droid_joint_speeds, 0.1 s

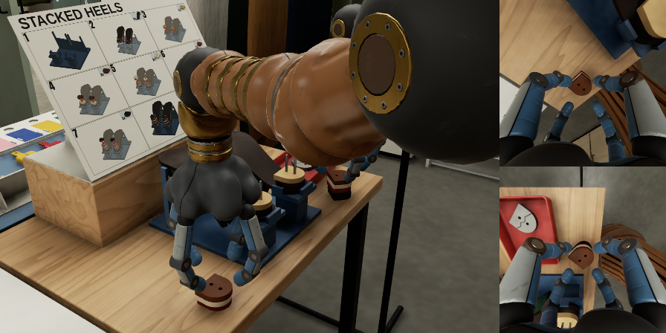R joints 10 -15 16 93 4 -79 -156, 359 -414 71, 0 0 -100, -64 77 0, 64, tips 0 -42 179, 42 0 178, 0 42 179, -42 0 178. L joints -40 -4 3 84 0 -80 122, 406 -1 70, -1 0 -100, -9 -100 0, 64, tips 0 42 179, 42 0 179, -1 -42 179, -42 1 179. Torso joints 802. Camera 59 504 529, 45 -78 -44, -87 -49 -1

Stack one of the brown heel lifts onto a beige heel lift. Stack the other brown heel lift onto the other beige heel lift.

[-0.01, 0.03, 0.01, -0.16, 0.00, 0.13, -0.01, 0.67, 0.000, 0.000, 0.000, 0.000, 0.000, 0.000, 0.000, 0.000, 0.000, 0.000, 0.000, 0.000, 0.01, 0.02, -0.01, -0.15, 0.00, 0.12, 0.00, 0.67, 0.000, 0.000, 0.000, 0.000, 0.000, 0.000, 0.000, 0.000, 0.000, 0.000, 0.000, 0.000, 0.000]
